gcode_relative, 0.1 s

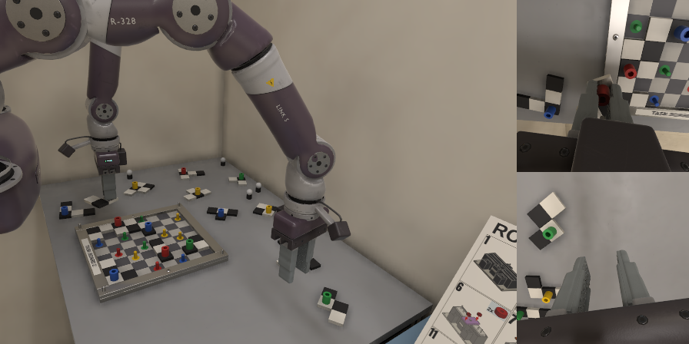R 513 -337 116, 0 1 -100, -99 -17 0, 34. L 303 163 94, 0 1 -100, -10 -99 -1, 15. Base. Camera 132 -739 533, 53 75 -39, 83 -55 7

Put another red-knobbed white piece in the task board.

T1 G91 G1 X0.0 Y-0.4 Z-0.1
T2 G91 G1 X-2.9 Y-20.0 Z-0.1 A0.0 B0.1 C-2.9 S0.3
